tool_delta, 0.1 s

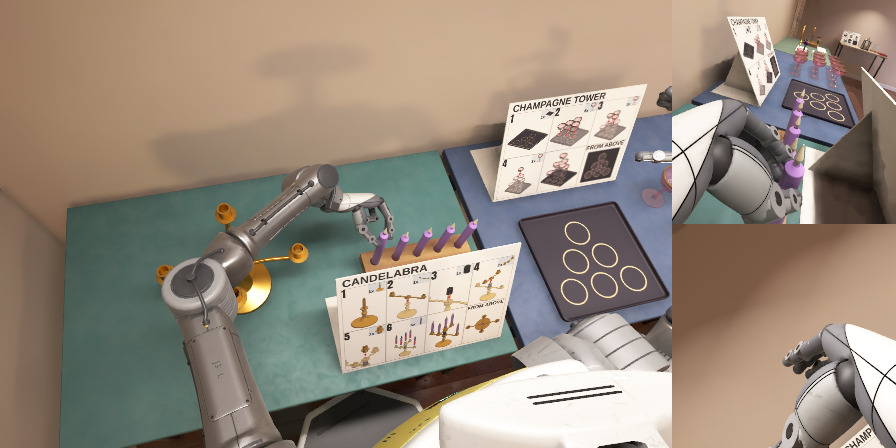R 597 565 495, -86 11 49, 44 -30 85, 104, tips 9 -10 133, 25 112 135, 7 113 135, -11 113 131. L 175 941 445, 49 66 -58, -77 0 -64, 15, tips 16 -33 134, 25 -64 135, 7 -64 135, -11 -46 60. Base. Camera 1123, 6 89 45, 100 -7 0

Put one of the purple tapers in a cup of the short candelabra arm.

R500500500500500500500 L513512473506499494486t501489497i499505498m500506497r500501500 B500500500
